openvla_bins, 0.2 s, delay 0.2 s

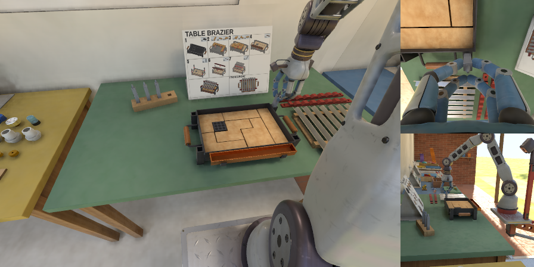R 319 -147 621, 1 64 77, -15 -76 64, 12, tips 18 -13 146, 18 15 146, -18 5 146, -18 -6 146. Base. Camera 503, 0 -65 -76

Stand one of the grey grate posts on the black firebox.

128 128 128 128 128 128 33 128 125 128 128 130 128 128 130 128 128 126 128 128 128 128
